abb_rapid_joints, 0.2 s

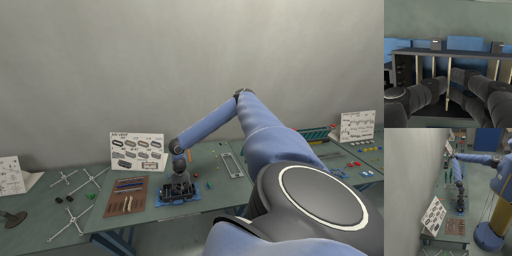R joints 84 55 -119 127 -62 -22 98, 501 -295 52, 0 2 -100, 52 85 2, 0, tips 0 -10 176, 15 10 178, -15 10 177. Torso joints 900. Base. Camera 122 -65 875, 61 -52 -60, -65 -76 0
MoveAbsJ [84.5,54.9,-119.5,126.5,-62.4,-21.7,98.4], vmax, fine, tool0;
g_MoveTo 0.0;
Set_thumb [0.0,-10.0,175.5];
Set_index [15.2,9.8,177.6];
Set_middle [-15.2,10.0,177.5];
Set_torso [900.1];
Set_base [0.0,0.0,0.0];

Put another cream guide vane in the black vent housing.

Set_thumb [0.0,-12.0,175.5];
Set_index [15.2,11.8,177.6];
Set_middle [-15.2,12.0,177.5];
